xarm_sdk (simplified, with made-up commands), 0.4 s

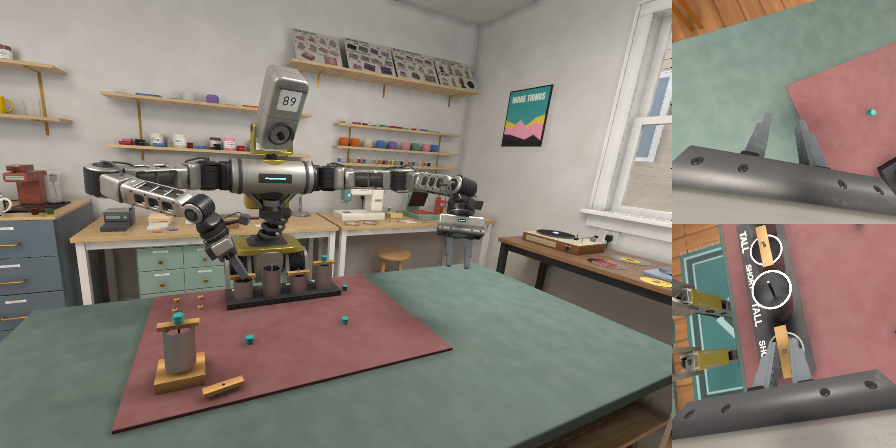R 372 -140 936, -1 50 -87, 100 1 0, 15. L 640 359 1018, 41 -29 -87, -58 -82 0, 32. Base. Camera 1206 -222 1269, -90 38 -22, 38 92 6
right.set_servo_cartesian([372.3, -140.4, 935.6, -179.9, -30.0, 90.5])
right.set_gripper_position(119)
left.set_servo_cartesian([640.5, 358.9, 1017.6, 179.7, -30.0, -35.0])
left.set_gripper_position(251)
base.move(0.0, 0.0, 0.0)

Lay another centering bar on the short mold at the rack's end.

right.set_servo_cartesian([372.7, -140.6, 931.4, -179.9, -30.0, 90.5])
right.set_gripper_position(77)
left.set_servo_cartesian([640.5, 358.9, 1017.5, 179.7, -30.0, -35.0])
